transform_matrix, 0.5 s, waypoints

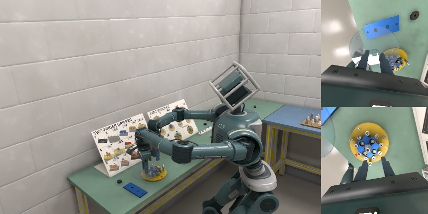R 493 -41 107, 0 0 -100, 50 -87 1, 39. L 534 126 128, 0 1 -100, 39 -92 0, 31. Base. Camera 324 1295 861, 9 -95 -31, -100 -7 -6
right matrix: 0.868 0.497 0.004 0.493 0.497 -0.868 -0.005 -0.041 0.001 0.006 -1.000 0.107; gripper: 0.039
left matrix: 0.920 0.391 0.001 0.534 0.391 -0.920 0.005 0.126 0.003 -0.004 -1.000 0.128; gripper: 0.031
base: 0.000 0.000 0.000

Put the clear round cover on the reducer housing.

right matrix: 0.683 0.730 -0.005 0.410 0.730 -0.683 -0.011 -0.203 -0.011 0.004 -1.000 0.112
left matrix: 0.921 0.391 0.002 0.517 0.391 -0.921 0.004 0.028 0.003 -0.003 -1.000 0.126; gripper: 0.020
